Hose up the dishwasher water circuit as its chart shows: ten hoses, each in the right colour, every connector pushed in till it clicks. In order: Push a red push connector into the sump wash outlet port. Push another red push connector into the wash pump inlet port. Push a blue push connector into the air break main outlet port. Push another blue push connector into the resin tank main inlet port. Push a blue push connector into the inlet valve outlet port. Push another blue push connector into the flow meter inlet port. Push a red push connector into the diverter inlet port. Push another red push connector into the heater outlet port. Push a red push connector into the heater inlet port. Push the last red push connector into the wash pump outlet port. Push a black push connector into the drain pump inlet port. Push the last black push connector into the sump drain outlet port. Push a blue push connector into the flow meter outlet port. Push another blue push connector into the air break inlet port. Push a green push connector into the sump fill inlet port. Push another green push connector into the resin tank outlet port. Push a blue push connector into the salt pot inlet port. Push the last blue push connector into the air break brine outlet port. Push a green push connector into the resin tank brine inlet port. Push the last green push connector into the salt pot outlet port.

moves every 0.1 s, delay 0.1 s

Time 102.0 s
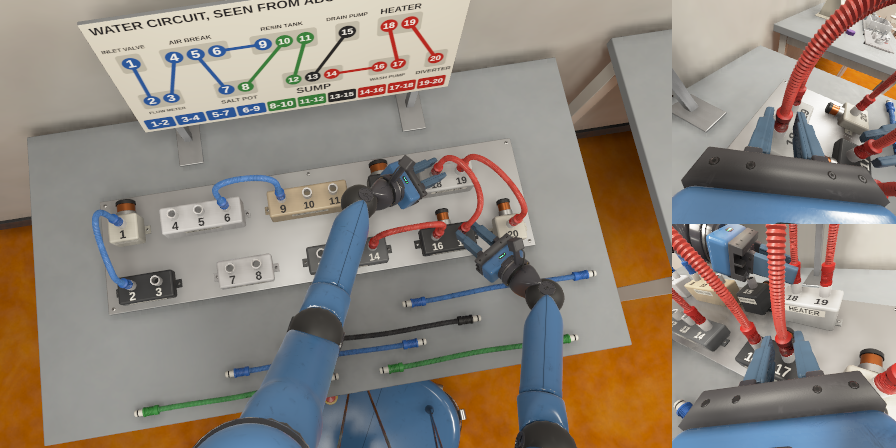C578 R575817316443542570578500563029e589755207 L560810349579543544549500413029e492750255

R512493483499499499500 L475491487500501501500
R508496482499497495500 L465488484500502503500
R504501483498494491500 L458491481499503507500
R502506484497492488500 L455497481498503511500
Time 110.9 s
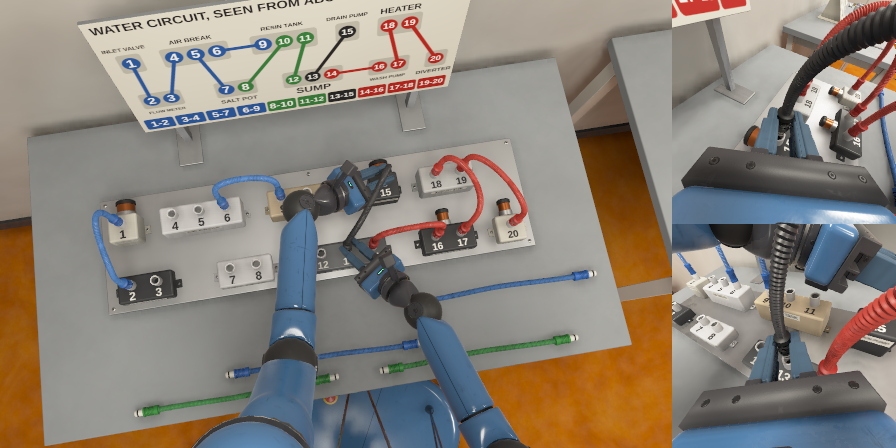C578 R508811305437542565572500570020e574757199 L531804344579542544549500413020e481755242

R500509500 L500510500
R500511500 L500511500
R500511500 L500511500
R500511500 L500512499
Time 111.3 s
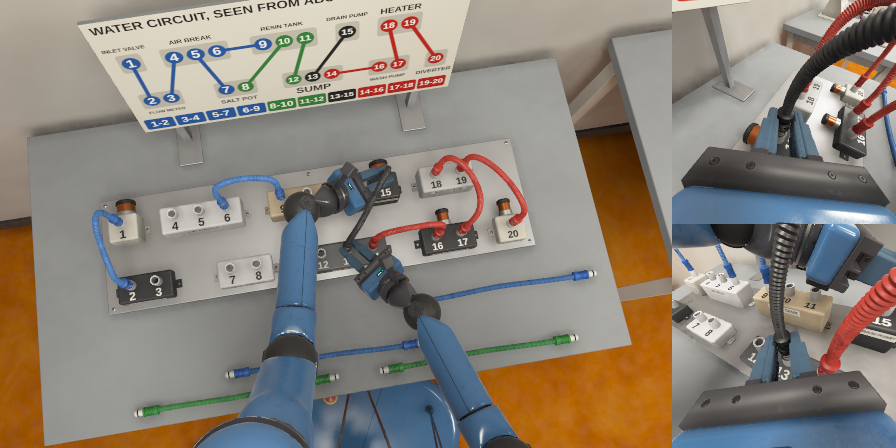C578 R508815305437542565572500570020e573756200 L531808344579542544549500413020e481755243

R500514500 L501514499
R499516501 L502515500
R499514501 L502514501
R499514501 L503515501
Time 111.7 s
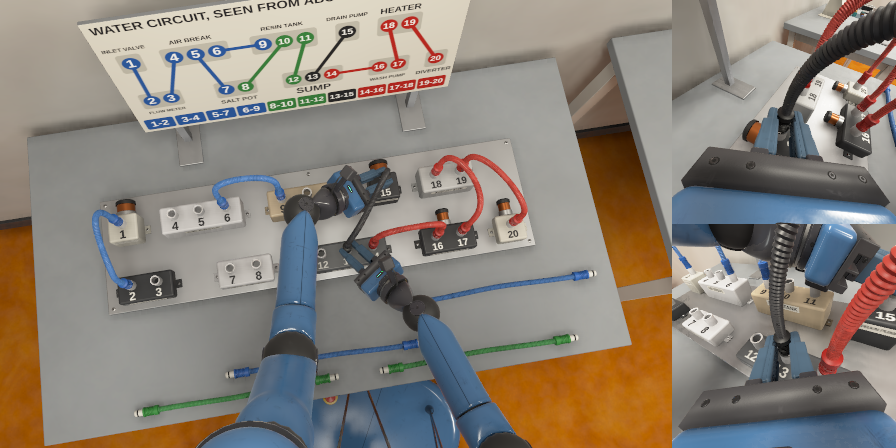C578 R508817305437541566572499569020e572755203 L531810344579541545549501413020e481754245

R498513502 L503514501
R499508501 L502508500
R500504500 L502505500
R500502500 L501502500
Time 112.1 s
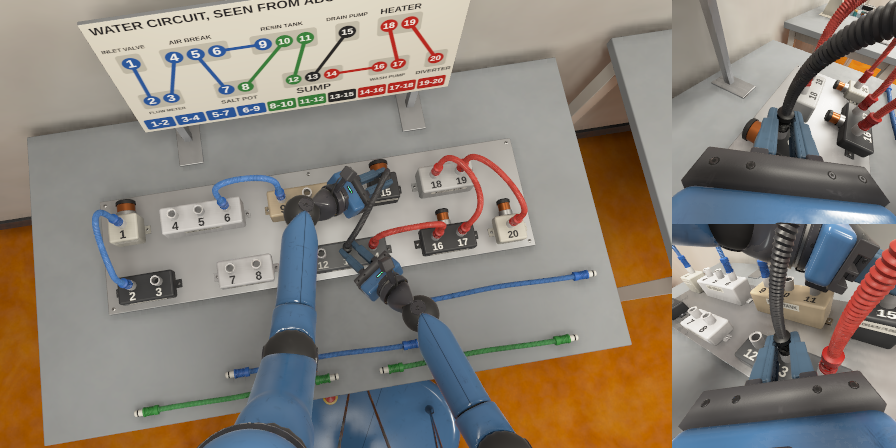C578 R508818305437541566572499569020e572755204 L531811344579541545549501413020e482754246

R500499500 L501500500
L501499500
hold
hold
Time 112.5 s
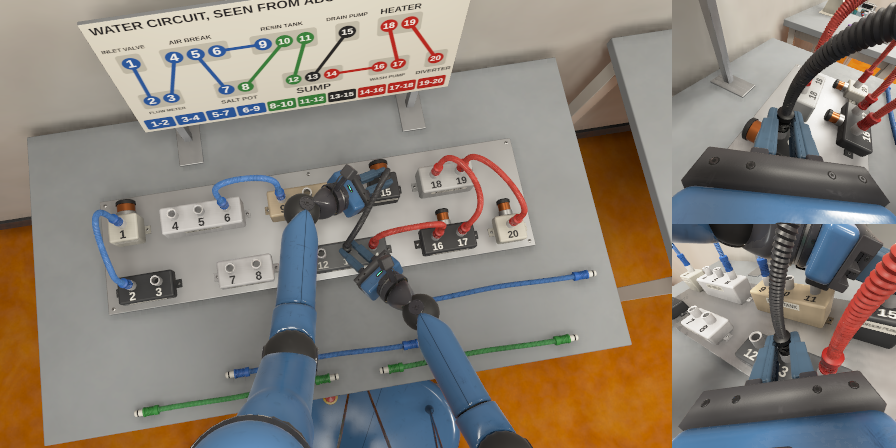C578 R508818305437543565572500570020e573756202 L531811344579543544549500413020e482755245

R500499499500500500510 L501499500500500500510
R500499499500500500509 L501499499500500500509
hold
hold
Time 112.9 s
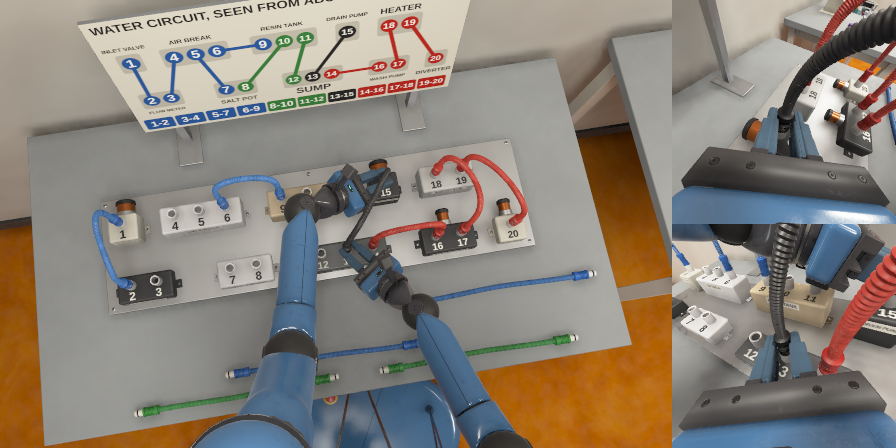C578 R508818305437543565572500570021e573756202 L531811344579543544549500413020e482754245

L500500499
R501502499
R504500496 L495500498
R511495490 L487495493
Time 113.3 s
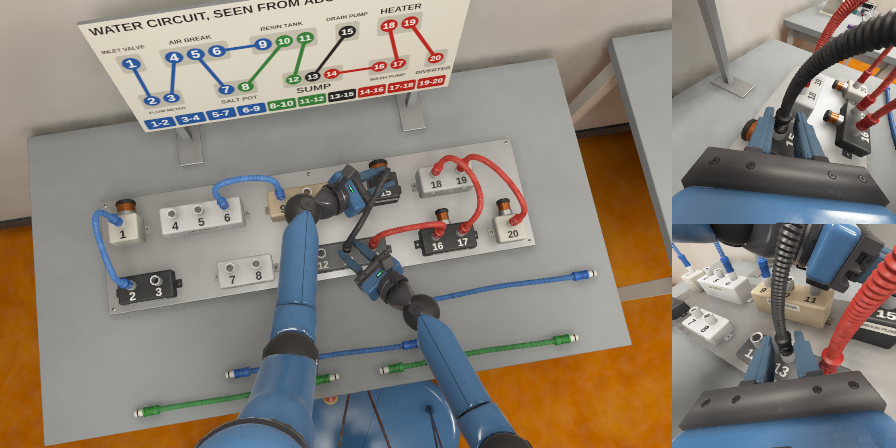C578 R508817305437543565572500570029e573756202 L531811344579543544549500413029e482754245

R516493484500499499500 L477491487500501501500
R517494480501498498500 L469489480500501503500
R519498478501496494500 L464491475499501507500
R523503478500493490500 L460497471497502512500
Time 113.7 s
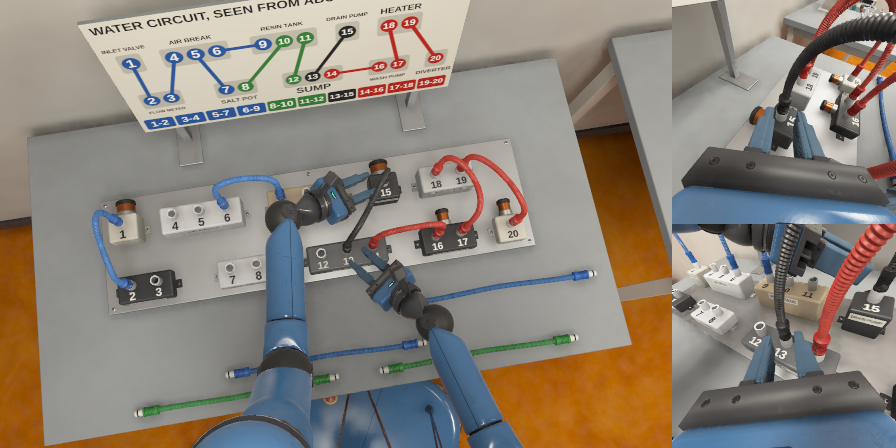C578 R515815298437544564570497571029e577758193 L519806338578546543548502412029e479756237

R527508482499492488500 L462503470495502515500
R529511486498492486500 L467507470493501516500
R532512490498493485500 L473509469492501517500
R535512494498494485500 L479509467492502517500
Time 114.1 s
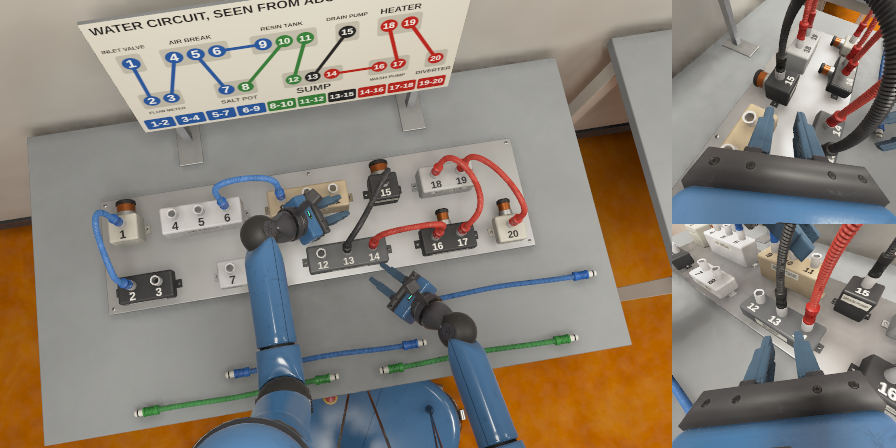C578 R527818290440557555560486579029e581759185 L504807324566565538545505411029e479758226

R538512497497494485500 L485508466492502516500
R541511500497495484500 L491507465491502516500
R545510502496495484500 L497507464490502516500
R548510504496495483500 L503507464490503516500
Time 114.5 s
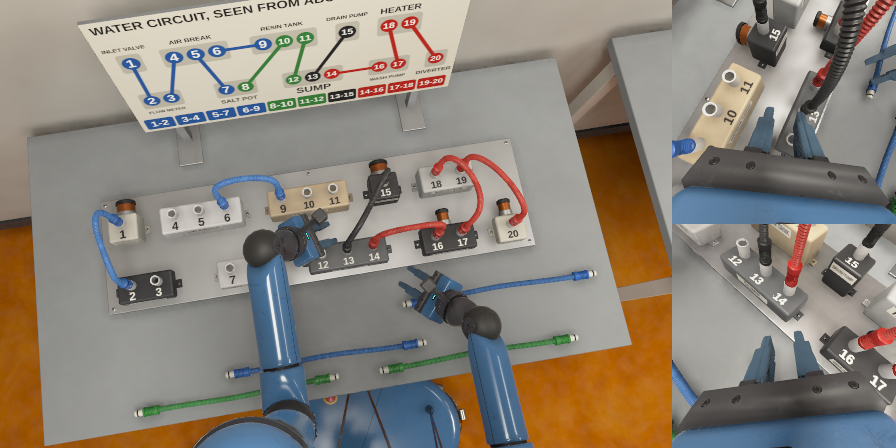C578 R544822289451572548548477585029e582759184 L498810309549583527542505409029e481759216

R550509506496495483500 L509507466491504515500
R551508506495495483500 L513506469491505514500
R551507505495495483504 L516507472492505513504
R550506505495495483500 L519509475492505513500
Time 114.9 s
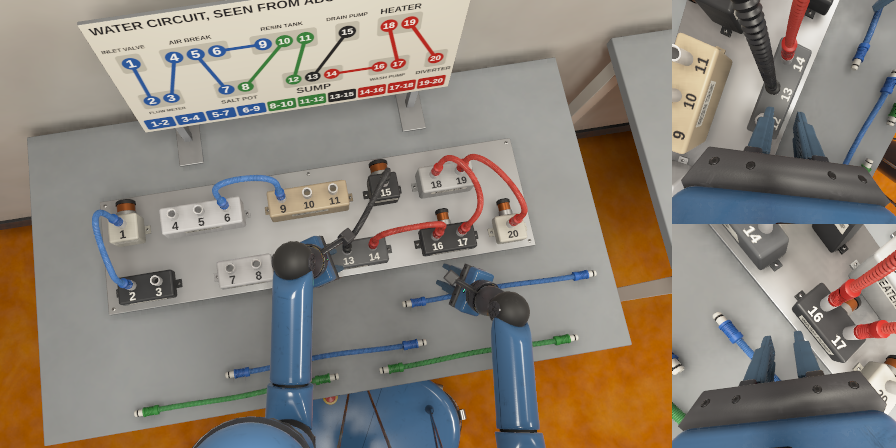C578 R566826290467586539535472590029e582759188 L502812295529595512536501407029e480758208

R549505504495495483500 L522510479493505512500
R548505503494494483500 L524511482494505512500
R547504502494494483500 L525512485494505512500
R547503502494494483500 L527512488495505512500
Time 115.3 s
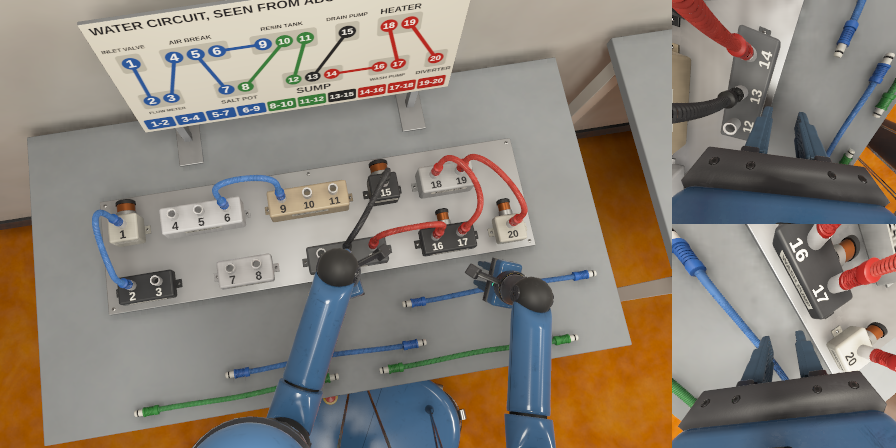C578 R588827291487595530520473594033e584758195 L512816286511599501529498404033e478759209

R548503502493493484500 L529513490496505512500
R548503501493493484500 L530513491496504512500
R549501501493494484500 L532513492496504512500
R551500500493494484500 L535512493497504513500
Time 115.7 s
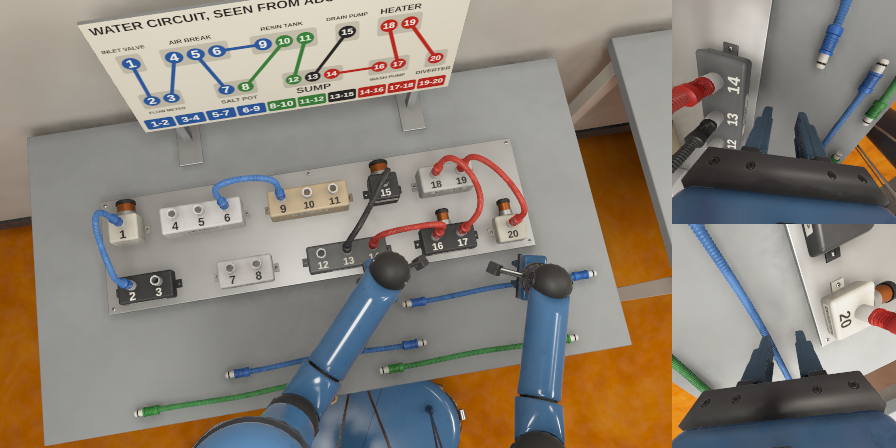C578 R609828291508598520505480598033e587756202 L524822281491600495523497403033e481759218

R552500500493493484500 L536510493497503513500
R553499500493493484500 L537508493497503513500
R550498500494494485500 L535506493498503513500
R544498500494494487500 L530504493499502511500
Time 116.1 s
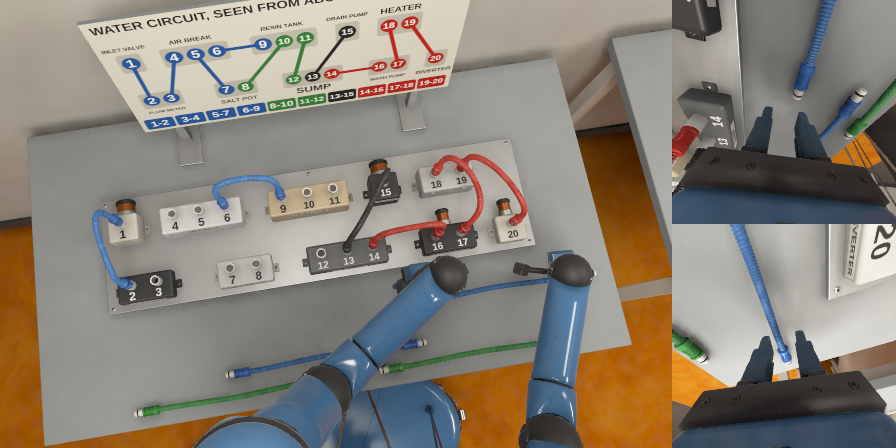C578 R632828291529595511492491599033e591754210 L540826278470595492518497402033e495757230

R534498500495495490500 L523502494500502508500
R524498500496496493500 L515501496500502506500
R513499499498498495500 L508501497500501503500
hold
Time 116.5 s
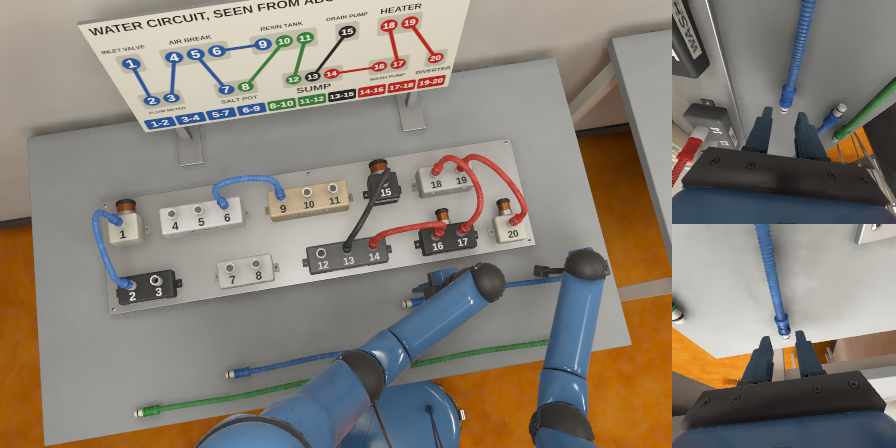C578 R646827291540591507485500599033e595751214 L549826276458591493515500401033e509752236

R500501499 L501501500500500500500
hold
hold
R500509501 L500508500
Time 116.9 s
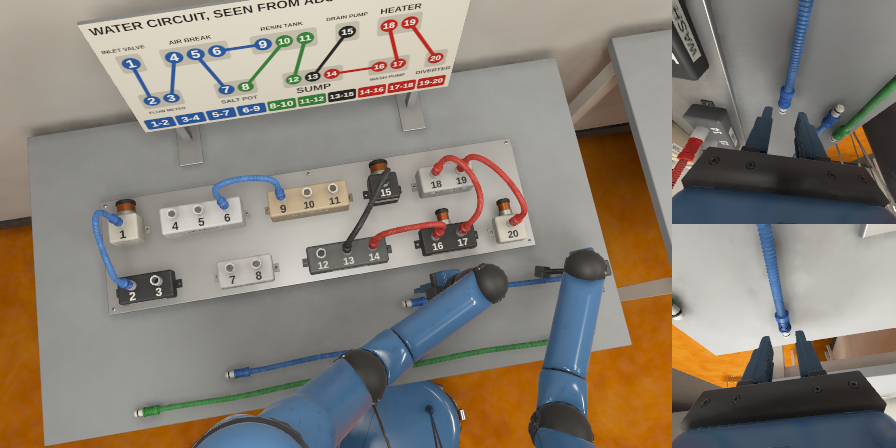C578 R646826290542591507485500599033e595751214 L550826276458591493515500401033e511751237

R500516501 L500516500
R500519501 L500520500
R500519501 L500520500
R500516501 L501517500
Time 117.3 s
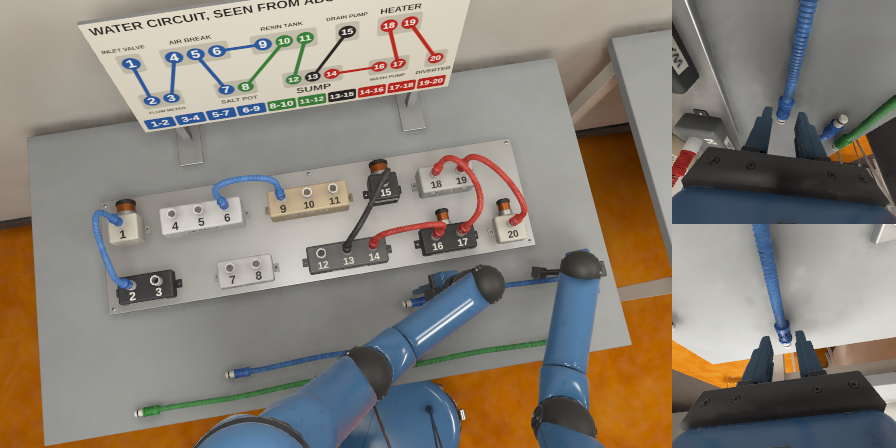C578 R646833291542591507485500599033e596750217 L550833275458590493515499401033e512750238

R500511500 L501512500
R500506500 L500506500
hold
hold
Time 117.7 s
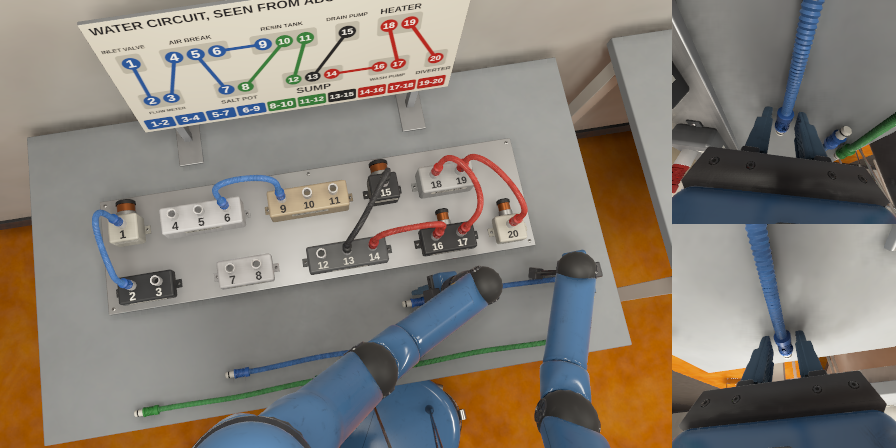C578 R646837291542591506485500599033e597749220 L550837276458591493515499401033e515749240

R500500500499500500467 L500501500500500500467
hold
hold
hold
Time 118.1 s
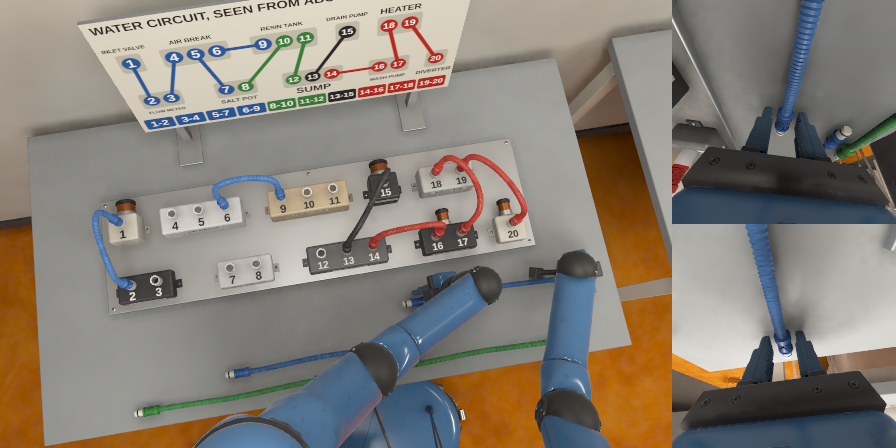C578 R646837291542591506485501599033e597748220 L550837276458591493515499401033e515749240

hold
hold
hold
hold
R499491500500500503500 L501492500501500496500
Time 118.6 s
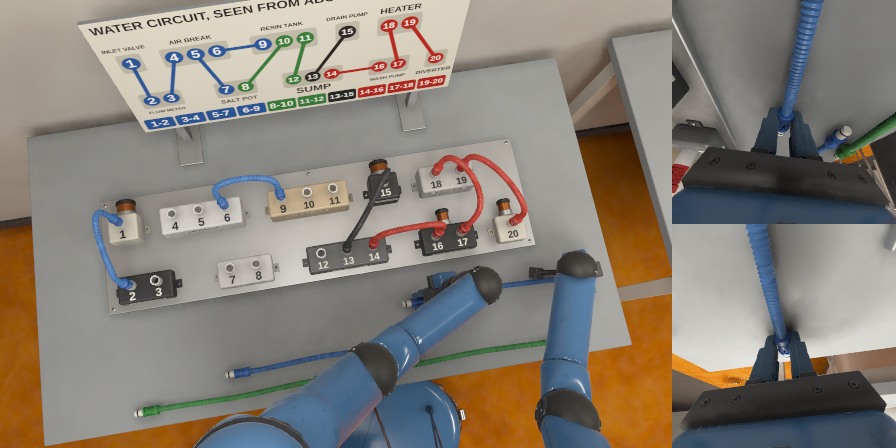C578 R646837291542591506485501599020e597748220 L550837276458591493515499401020e515749240

R498482498499500507500 L501482500501501493500
R495479486499503510500 L496479499501503491500
R491480474499507511500 L491480499501507490500
R486485461499511510500 L487484498501511490500
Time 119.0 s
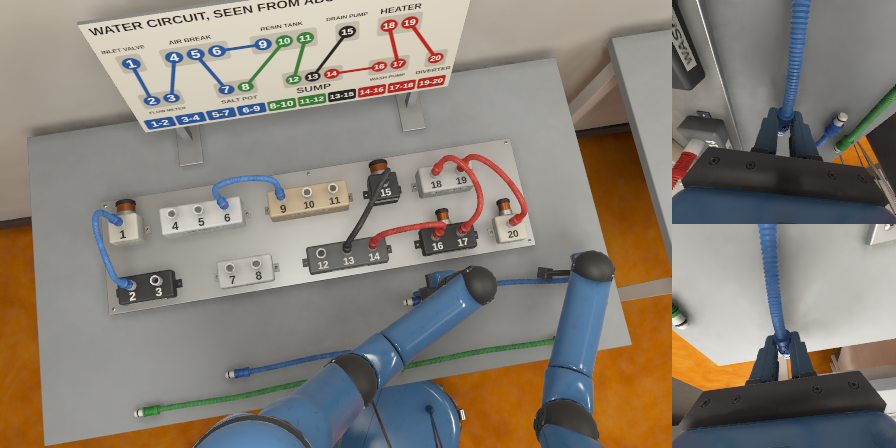C578 R645829287531595504488500599020e597751215 L549829276468595496512499401020e506753235

R483489452499514508500 L485489498501514492500
R481493448499515507500 L485493498500515493500
R480494449500515507500 L487494497499515493500
R479495450500515507500 L489494497499515493500
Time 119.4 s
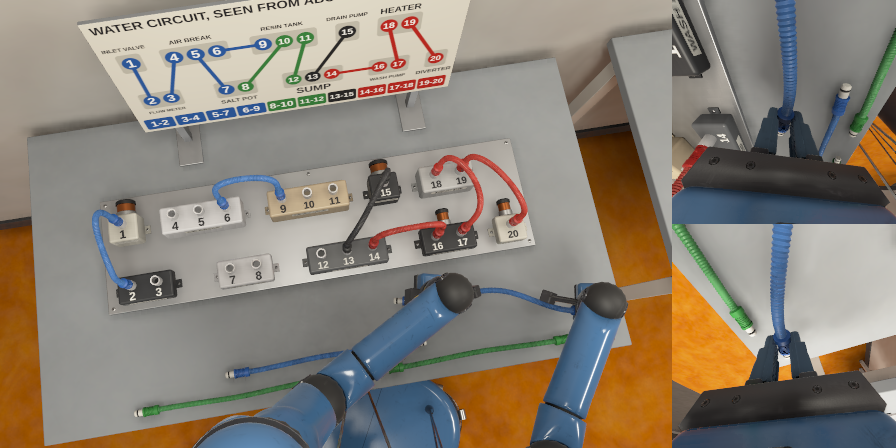C578 R637824267520598499508500600020e591757199 L543824275481598501491500400020e493757226

R478496452500515507500 L490494497499514493500
R479496458501514508500 L493495497499512493500
R481496465502511508500 L495496497498510493500
R487498477502507507500 L498498497498507494500
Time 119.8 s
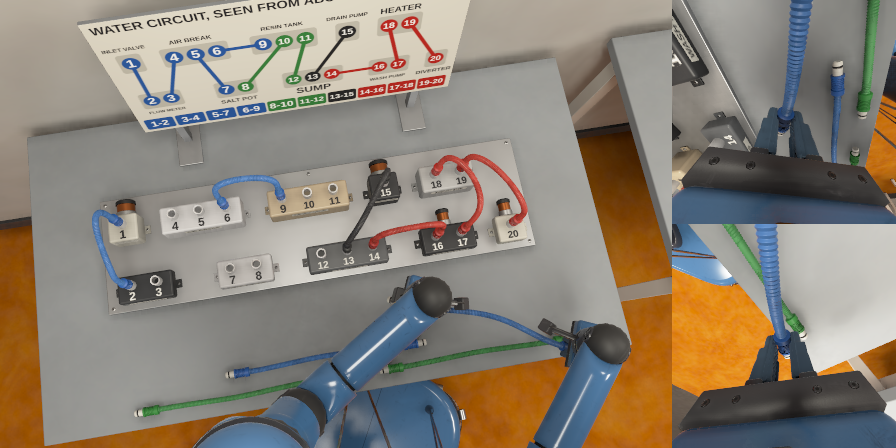C578 R628821247508600498529500596020e583759182 L539821274492600502471500404020e485759220

R492500488501504505500 L500499499498504495500
R497500496500502503500 L501500500
L501501500499500499500
hold
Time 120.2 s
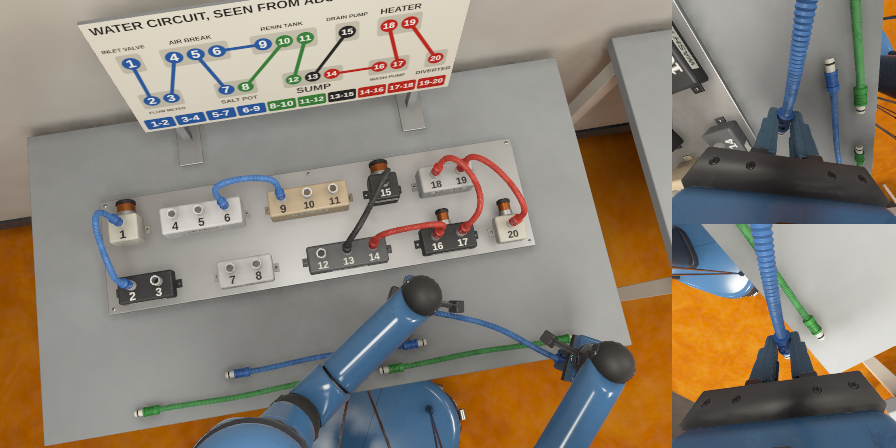C578 R625820242501600499534500594020e579759177 L539820273498600500466500406020e482759218

hold
hold
hold
hold
R500502499
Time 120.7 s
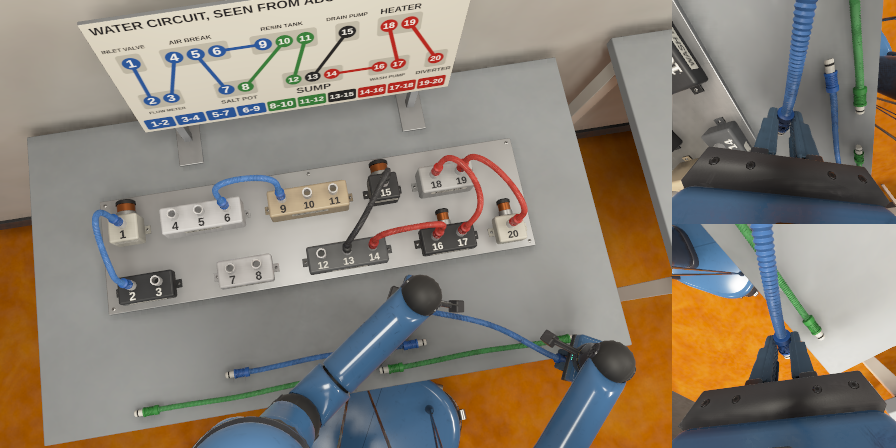C578 R625820242501600499534500594020e580759177 L539820273498600500466499406020e482759218

hold
hold
hold
B500502503
B498506511
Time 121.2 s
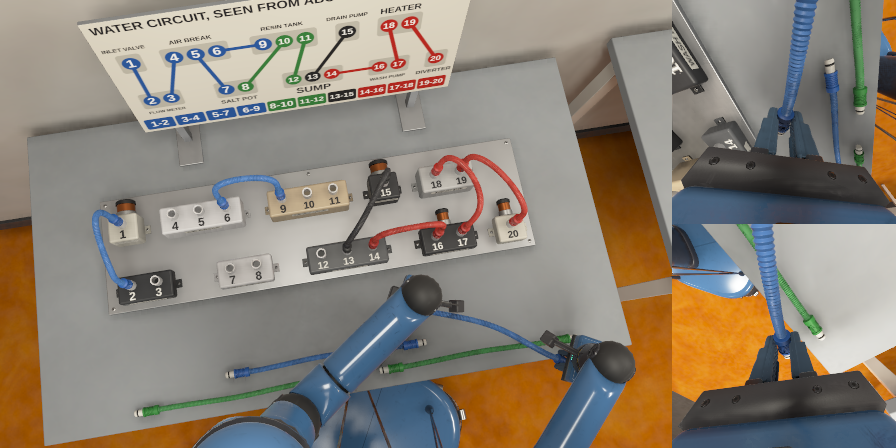C578 R625820242501600499534500594020e579759177 L539820273498600500466499406020e482759218

B496513522
B494520533
B493526544
B491531554
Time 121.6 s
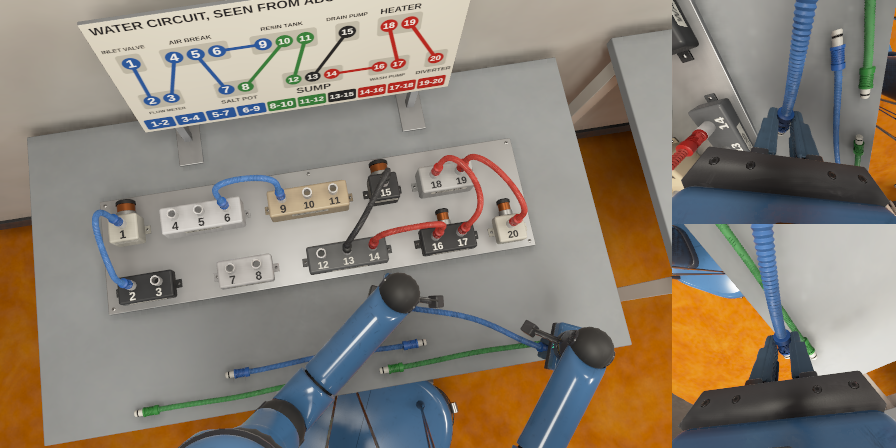C578 R613821250501600499526500597020e574759180 L526820274497600500474499403020e474759216

B489535562
B487539569
R499500499 B486541573
B486543575
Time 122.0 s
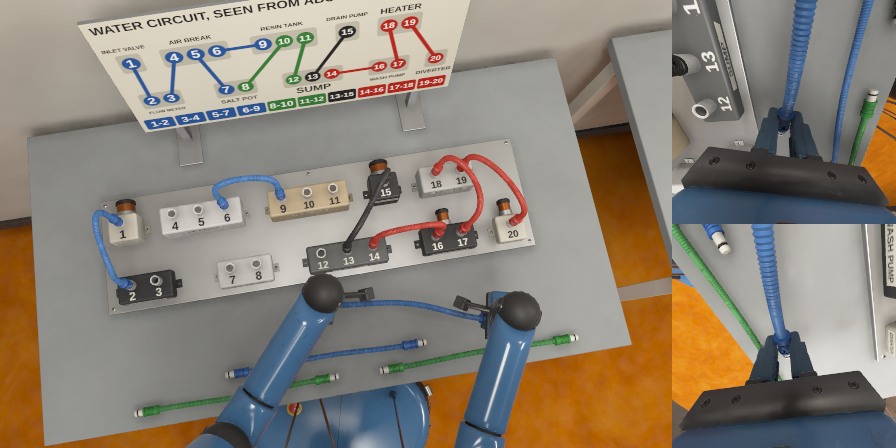C578 R580820267501600499507501600020e557759190 L490821273498600499493499400020e453759206

L499500499501500500500 B485543577
B486543577
B487541574
B488539569
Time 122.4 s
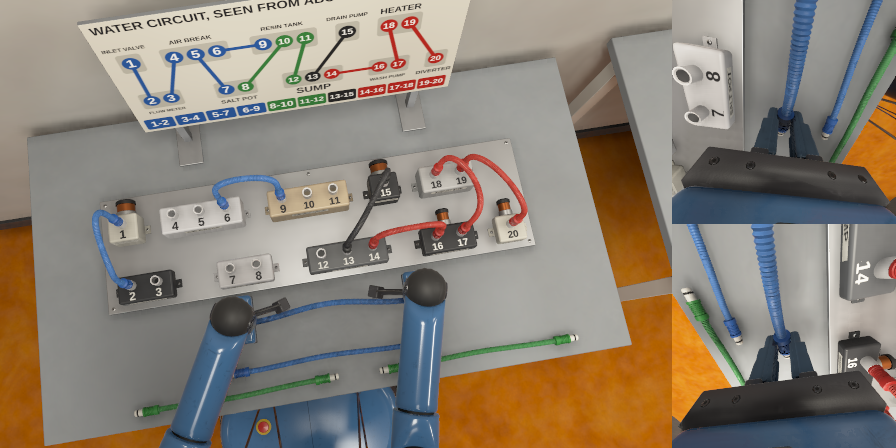C578 R538820277502600500483500599020e534759196 L449820261498600500517500401020e429759188

B488535562
B490531554
B492525545
B495519534
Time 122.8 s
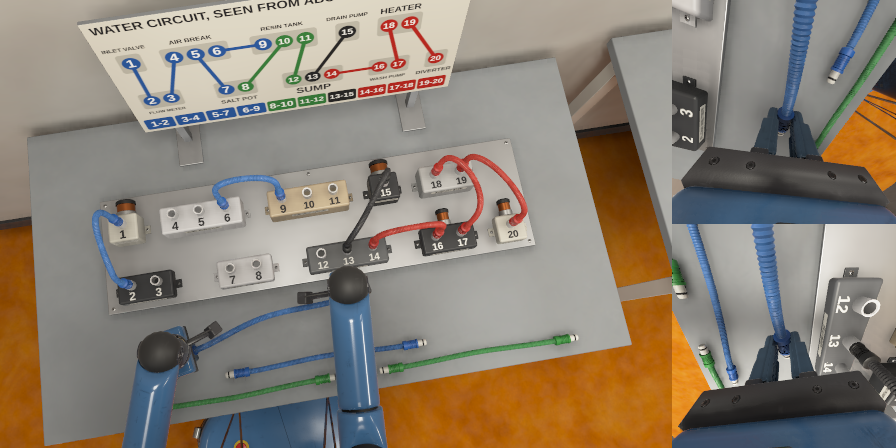C578 R505820277502600500466500594020e514759198 L419820246499600500534500406020e412759169

B497513523
B499507511
hold
hold
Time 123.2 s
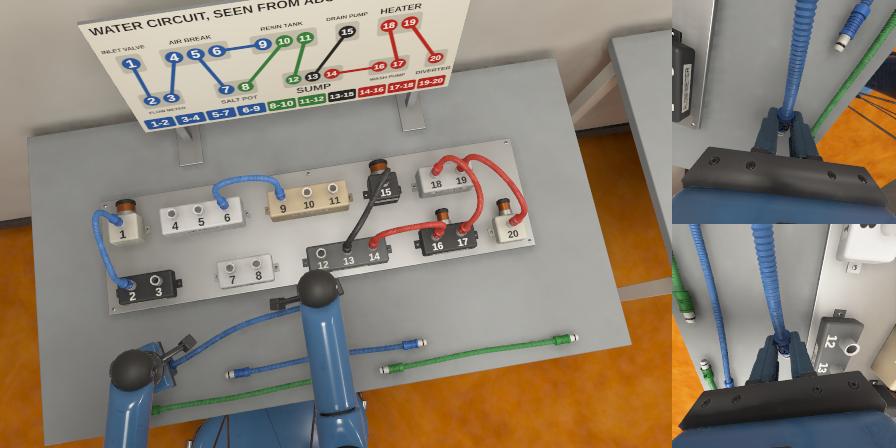C578 R494820276502600500460500592020e507759197 L411820240499600499540500408020e407759161

hold
hold
hold
hold
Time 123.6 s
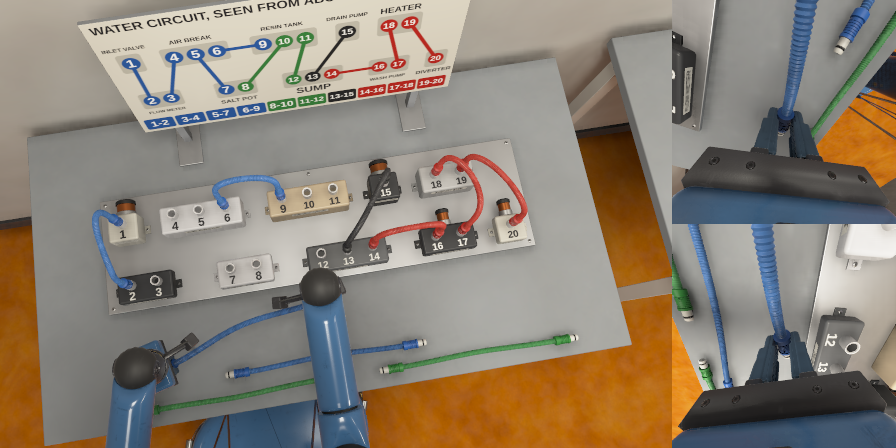C578 R495820277501600500460500592020e507759197 L411820241498600499539500408020e407759161

hold
hold
hold
R493500505501502503500 L500500504502498498500
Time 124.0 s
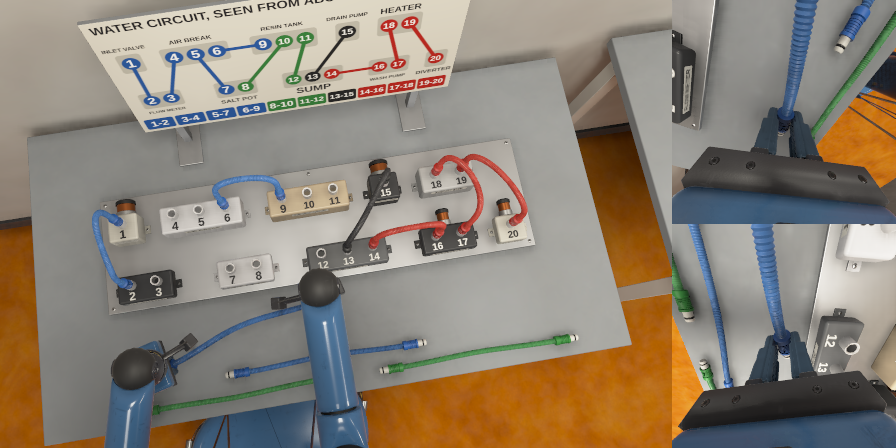C578 R495820276502600500461500592020e507759197 L411820241498600499539500408020e407759161

R483498510502504506500 L499500509505496496500
R474496515503506509500 L498500514507495494500
R468495518504508512500 L498499518509494492500
R464494521504509513500 L498498520511493491500
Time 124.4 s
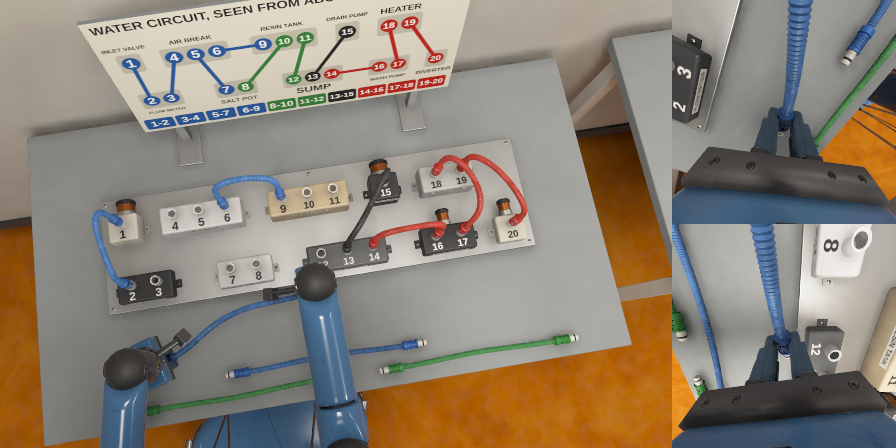C578 R486819282491600504468493594020e506759200 L411820245505600507545504411020e407759161

R461493523504509514500 L498497521511492490500
R461491523504509515500 L498497521511492490500
R462491522503509515500 L497497521511492491500
R462492522503510516500 L497496521511491491500
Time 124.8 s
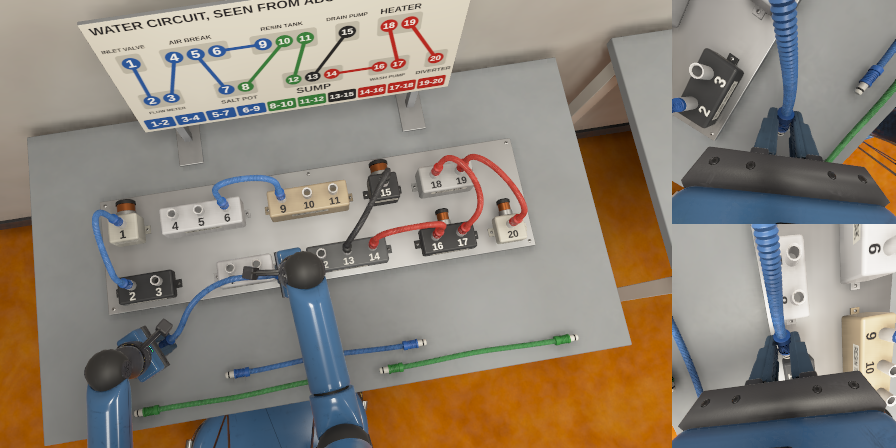C578 R470815291472595512484483597020e505759206 L410818255518595524556510418020e407759161

R462492522503510516500 L497495521511491490500
R463492520502510515500 L497495520511492490500
R463491519502510515500 L497495519511492491500
R463492518502509515500 L497494519511491491500
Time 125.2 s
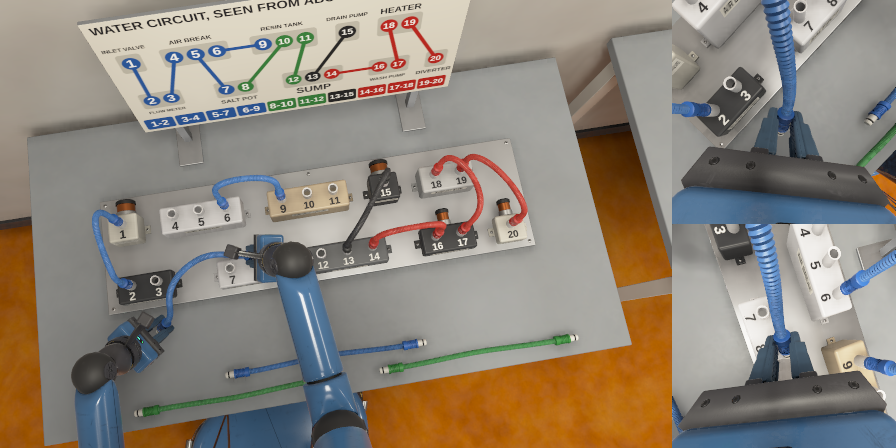C578 R453811301454586521503478598020e503758212 L409816264527586542568513428020e407759160

R463492517502509515500 L496494519511491491500
R462493515501509515500 L495493519511492491500
R462493514501509516500 L495493519511492490500
R462493513501509516500 L495493518511491490500
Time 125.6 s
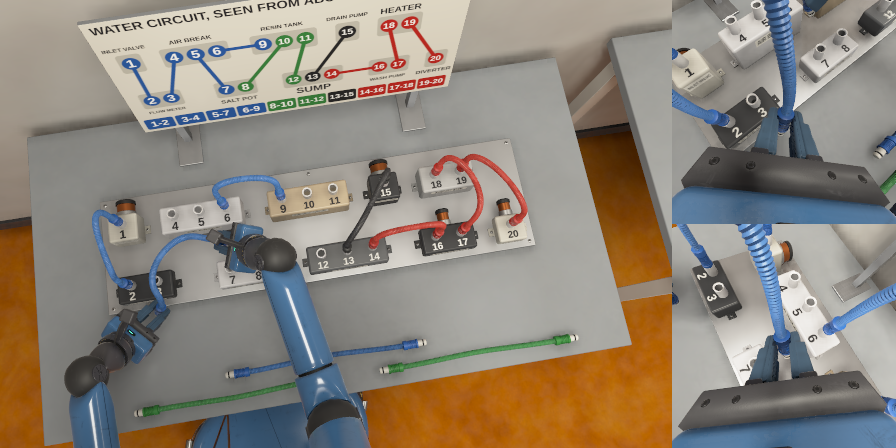C578 R436807308439573530522480595020e501758216 L407812272532574559579514440020e407759160

R463494512501510515500 L495493518511491491500
R465494513501510515500 L495494518511491491500
R467494514500510515500 L494495518510490491500
R471495517499510514500 L493496517509490491500
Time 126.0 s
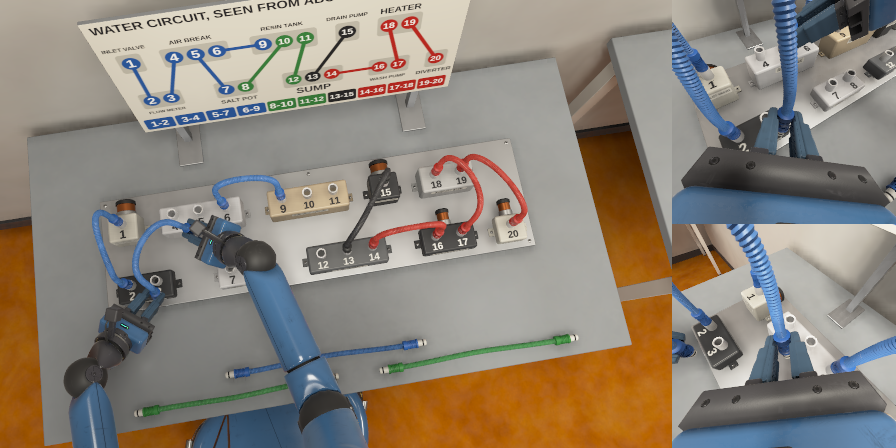C578 R420804314429558540539486591020e497757220 L404809280533558575588510454020e406759161

R475497518499510513500 L492497516508490491500
R481498518499510511500 L492501514506491492500
R486501515499509509500 L493504510505492494500
R492504511499506506500 L495506507503494496500
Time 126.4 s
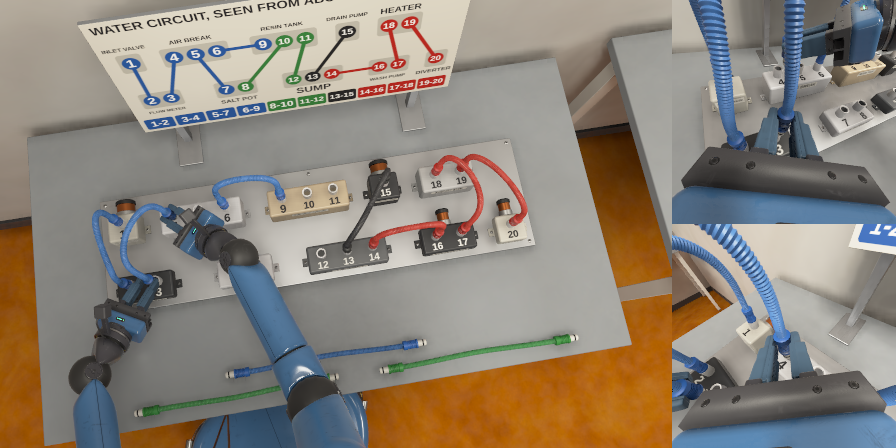C578 R410802322426545550554497584020e493755225 L401809287528546585595502468020e406759163

R496505507499504503500 L497508504502497498500
R499504504 L499506502501499499500
L500502500
R500501500
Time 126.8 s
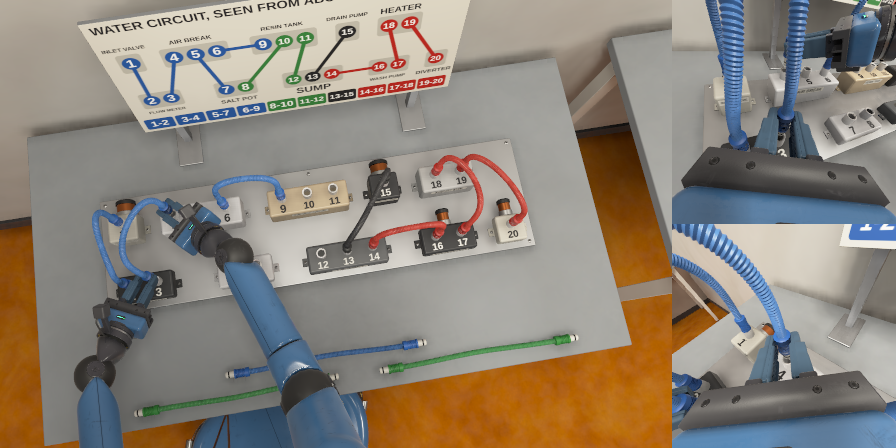C578 R408804325427542553559500581020e490754229 L400811289525542587596500472020e405759165

hold
hold
R500503499 L500503499
R500505499 L500505498
R500507499 L500507499
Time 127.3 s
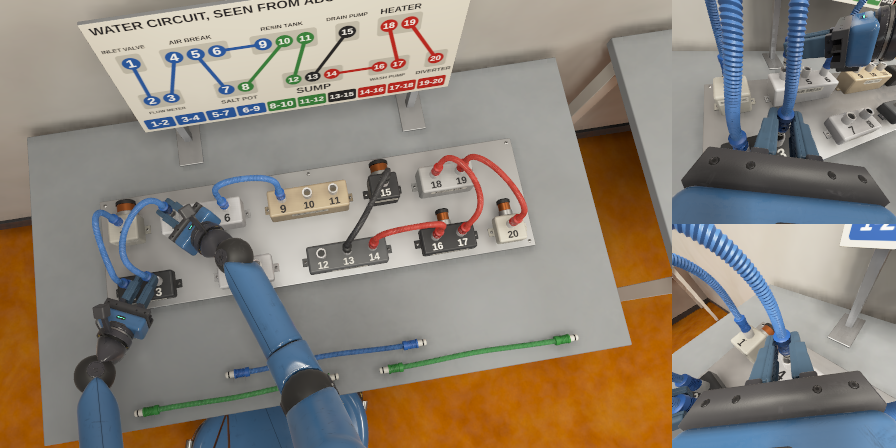C578 R408804325427543553559500581020e490754229 L400811289525543587596500472020e405759165

R500509500 L500508500
R500511500 L500509500
R500511500 L500511499
R500511500 L500512500
